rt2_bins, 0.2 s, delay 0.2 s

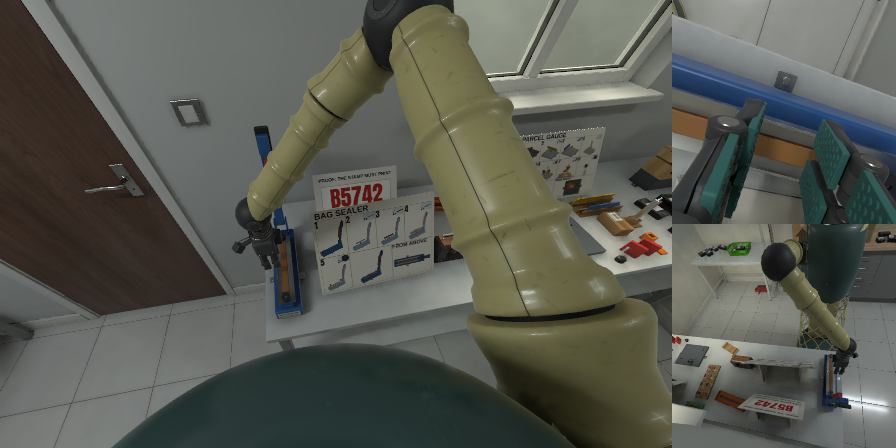R 610 133 152, 10 1 -100, 99 11 10, 36. Base. Head -8 49. Camera 128 -11 847, 65 -9 -76, -13 -99 0

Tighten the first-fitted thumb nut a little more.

0 107 121 127 126 133 181 158 128 128 128 128 128
